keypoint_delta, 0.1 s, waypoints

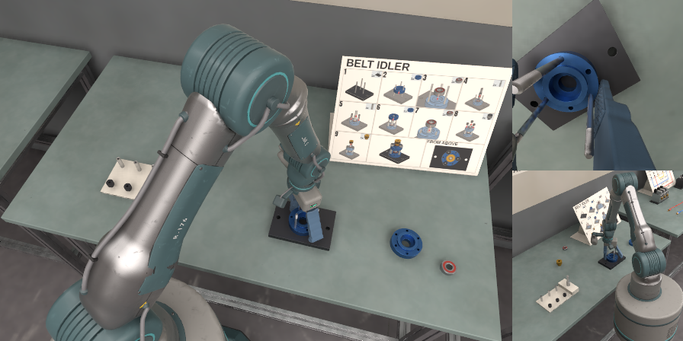R 78 909 487, -3 100 3, -42 -4 91, 90. Base. Camera 938, -3 83 56, 100 3 0

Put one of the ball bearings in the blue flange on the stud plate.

R500411509500499500500500500 B501500500
